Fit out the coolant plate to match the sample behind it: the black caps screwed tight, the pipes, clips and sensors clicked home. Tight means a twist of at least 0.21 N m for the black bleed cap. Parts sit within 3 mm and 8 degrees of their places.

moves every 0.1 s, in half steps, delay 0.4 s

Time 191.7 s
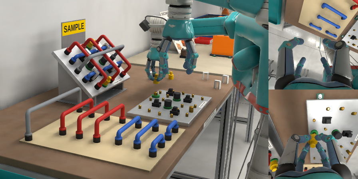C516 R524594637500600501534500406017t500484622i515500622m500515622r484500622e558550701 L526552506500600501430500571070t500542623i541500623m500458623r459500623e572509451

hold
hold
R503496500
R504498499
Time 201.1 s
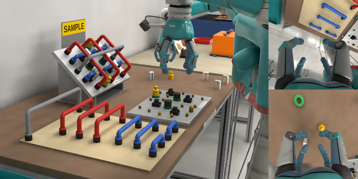C516 R541592731500600500518500402046t500470623i529500623m500529623r470500624e610520726 L526552506500600501430500571070t500542623i541500623m500458623r459500623e572509451

R511522557
R506536537
R505550517
R502554506
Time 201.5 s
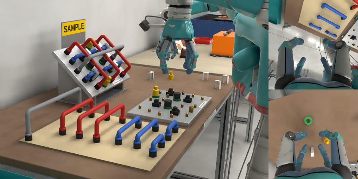C516 R544593748500600500515500401046t500470623i529500623m500529623r470500624e611521727 L526552506500600501430500571070t500542623i541500623m500458623r459500623e572509451

R501548501
R499542499e490518501
R501532499
R500518500
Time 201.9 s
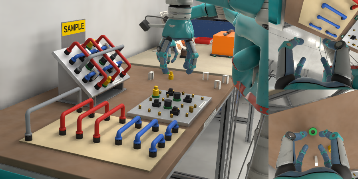C516 R545601756500600500513500401046t500470623i529500623m500529623r470500624e609527728 L526552506500600501430500571070t500542623i541500623m500458623r459500623e572509451

hold
hold
R501496499
hold
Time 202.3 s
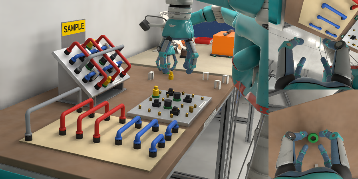C516 R545611756500600500514500401046t500470623i529500623m500529623r470500624e607531728 L526552506500600501430500571070t500542623i541500623m500458623r459500623e572509451

hold
R500500500
R499504499
R499506499
R501504499
hold
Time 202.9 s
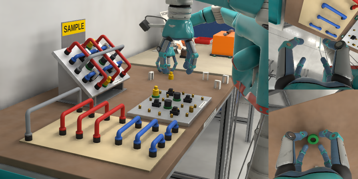C516 R545612756500600500513500401046t500470623i529500623m500529623r470500624e607532728 L526552506500600501430500571070t500542623i541500623m500458623r459500623e572509451

R501498499
Rt500504500i496500500m500495500r505500500
Rt500511500i488500500m500488500r513500500
Rt500511500
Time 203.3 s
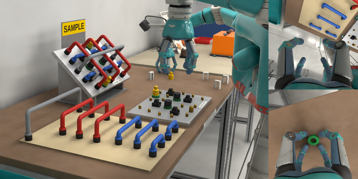C516 R545613756500600500513500401046t500470623i529500623m500529623r470500624e606533728 L526552506500600501430500571070t500542623i541500623m500458623r459500623e572509451

Rt500502500i497500499m500496499r504500499
Rt500505498i491500496m500491496r509500496
Rt500509496i487500494m500486494r514500494
Rt500511496i485500494m500484493r516500493
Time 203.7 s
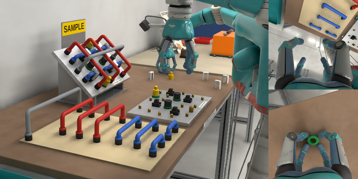C516 R545613756500600500513500401033t500476623i524500623m500523624r476500624e606533728 L526552506500600501430500571070t500542623i541500623m500458623r459500623e572509451

Rm500486494
Ri486500494
hold
hold
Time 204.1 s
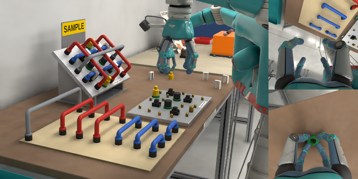C516 R545614756500600500513500401025t500480622i519500622m500518622r481500623e606533728 L526552506500600501430500571070t500542623i541500623m500458623r459500623e572509451

R501480501500498500500
R501464501
R500452500500498500500
R500446500500498500500
R500442500500496500500
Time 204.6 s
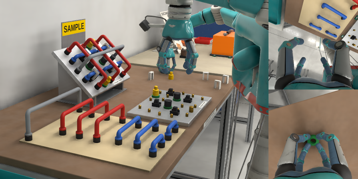C516 R545613756500600500514500401024t500480623i519500622m500518622r481500623e606532728 L526552506500600501430500571070t500542623i541500623m500458623r459500623e572509451

R500442494
R503448476499498499500
R505456458499498499500
R505472442500498500500
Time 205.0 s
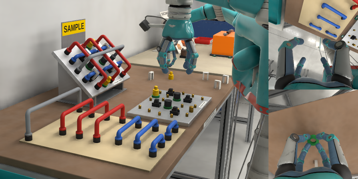C516 R545602756500600501516501401024t500480623i519500622m500518622r481500623e608527728 L526552506500600501430500571070t500542623i541500623m500458623r459500623e572509451

R506488431500498500500
R509496423500496500500
R509498420
R511496418
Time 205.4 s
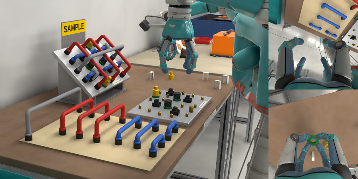C516 R545594750500600500517500402024t500480623i519500622m500518622r481500623e610521727 L526552506500600501430500571070t500542623i541500623m500458623r459500623e572509451

R508496418499498501500
R507496414499496501500
R506496410
R506494410499498499500
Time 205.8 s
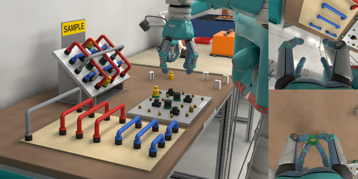C516 R546594733500600501519501402024t500480623i519500622m500518622r481500623e614515725 L526552506500600501430500571070t500542623i541500623m500458623r459500623e572509451

R504496411499496499500
R507498408
R507498406500498500500
R507496403500498500500
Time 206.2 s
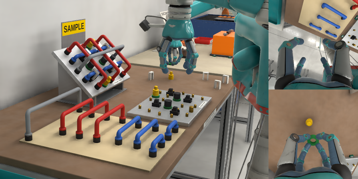C516 R548593712500600501521500402024t500480623i519500622m500518622r481500623e614513725 L526552506500600501430500571070t500542623i541500623m500458623r459500623e572509451

R506494401
R506494401499498499500e446556502
R506496404499496499500
R506498404
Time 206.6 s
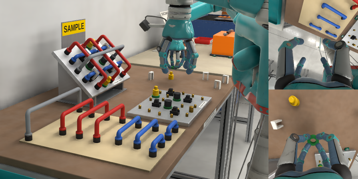C516 R548593695500600501523501403024t500480623i519500622m500518622r481500623e611518726 L526552506500600501430500571070t500542623i541500623m500458623r459500623e572509451

R509498404499498501500
R509498404499498501500
R509498407500498500500
R509500404500496500500
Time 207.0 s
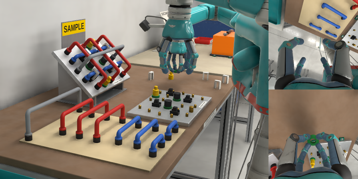C516 R549593671501600501525500403024t500480623i519500622m500518622r481500623e596533726 L526552506500600501430500571070t500542623i541500623m500458623r459500623e572509451

R509500404
R507498408499498499500
R507496414499498499500
R507494417500498500500e428502428
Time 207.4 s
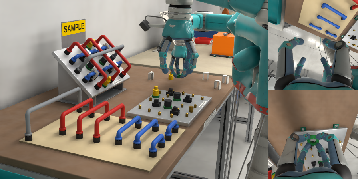C516 R550593653500600500527500404024t500480623i519500622m500518622r481500623e582543721 L526552506500600501430500571070t500542623i541500623m500458623r459500623e572509451

R507494417500496500500
R507494417e438490421
R508498418499498501500e444482421
R506498422499498501500
